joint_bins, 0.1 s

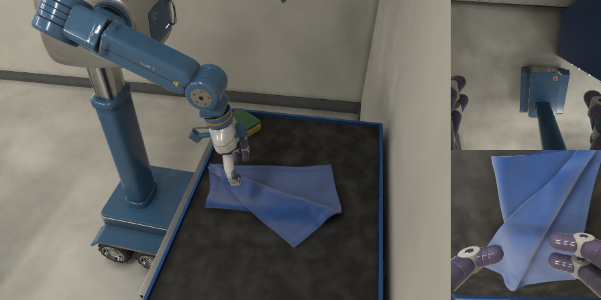R joints 155 50 90 -48 -51 -98, 557 -491 101, 22 3 -97, -12 99 0, 44, tips 0 -31 130, 12 30 130, -12 30 131. L joints 159 0 90 0 -69 90, 546 224 247, 0 0 -100, 0 -100 0, 126, tips 0 75 145, 12 -74 147, -12 -74 147. Torso joints 779. Camera 755 -1120 766, -25 70 -67, 96 27 -8

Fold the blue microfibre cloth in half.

115 126 108 151 131 107 88 128 128 128 128 128 128 128 128 128 128 128 128 128 128 128 255 128 128 128 128 128 128 128 128 128 128
